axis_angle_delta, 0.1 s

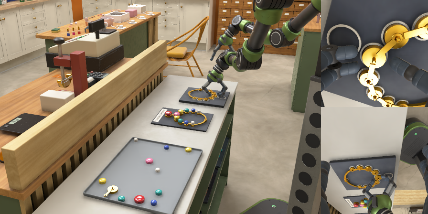R 700 -231 992, -14 22 -97, -84 -54 0, 126, tips 0 -75 146, 12 74 147, -12 74 147. L 567 -23 845, -3 1 -100, 56 83 -1, 38, tips 0 28 130, 12 -29 131, -12 -26 131. Base. Camera -712 1380 1608, 72 -57 -41, -62 -79 0

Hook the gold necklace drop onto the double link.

right position: 0.0 0.0 0.0
left position: -0.3 0.9 3.0; rotation: -0.14 -0.99 0.00 1.1; gripper: 3.8; thumb: 0.0 0.0 0.0; index: 0.0 0.1 0.0; middle: 0.0 0.0 0.0
base: 0.0 0.0 0.0
